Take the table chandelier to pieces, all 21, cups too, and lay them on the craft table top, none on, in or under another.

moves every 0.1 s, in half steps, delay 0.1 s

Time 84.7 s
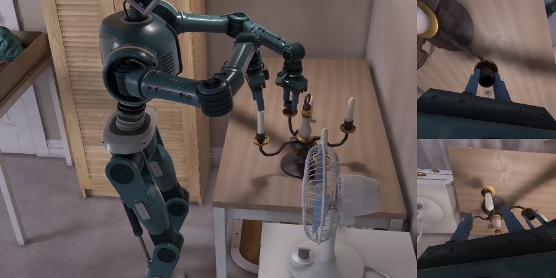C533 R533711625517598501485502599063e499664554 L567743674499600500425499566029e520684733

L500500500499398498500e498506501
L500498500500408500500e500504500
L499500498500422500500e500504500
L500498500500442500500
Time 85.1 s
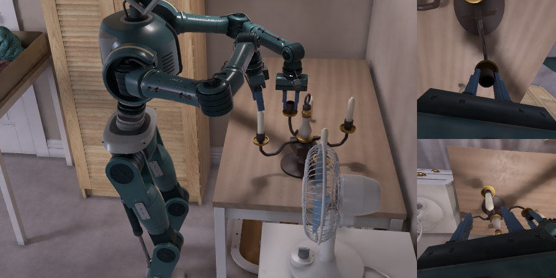C533 R533711625517598501485502599063e499664554 L567743674499600499401499511029e520685734

L500498500500464500500
L500500500500482500500
hold
hold
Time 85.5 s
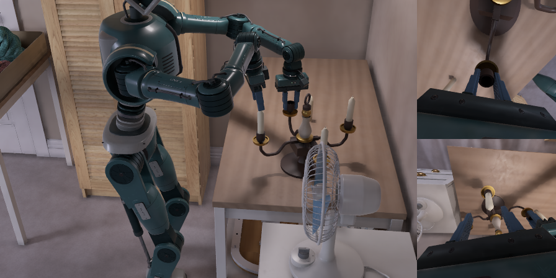C533 R533711625518598501485502599063e499664554 L567743674500600499401500487029e520686733

L500492500
L500484500
L501476502
L500474500
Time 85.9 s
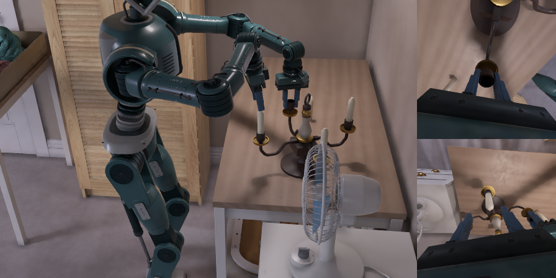C533 R533711625518598501485502599063e499664554 L567741674500600499401500487029e520685733

L500472500
L500472500
L501478502
L500486500
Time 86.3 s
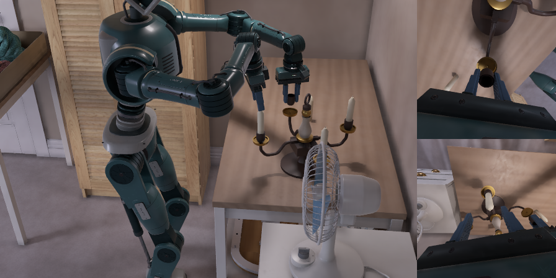C533 R533711625518598501485502599063e499664554 L567735675500600499401500487029e521682734

L500492500
hold
hold
hold
L499502511500504500500
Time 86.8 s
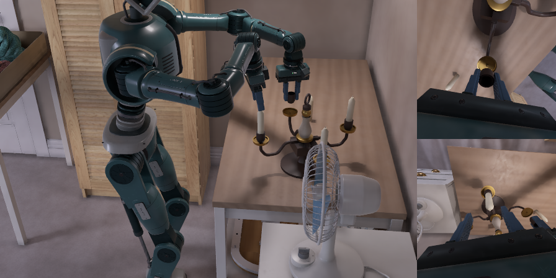C533 R533711625518598501485502599063e499664554 L567734675500600499401500487029e521682734

L496502524500506500500
L496500538500510500500
L495498549500514500500
L494498562500518500500e481492553
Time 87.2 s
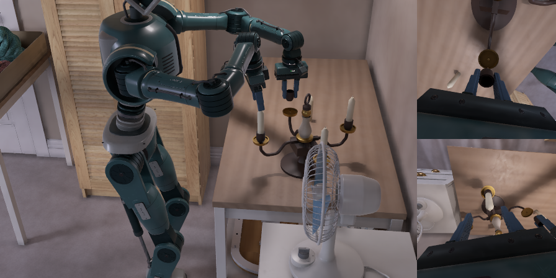C533 R533711625518598501485502599063e499664554 L567734682500600499400500495029e519682740

L496498576501522502500
L495500588501526502500
L493506597500528500500
L496516599500532500500
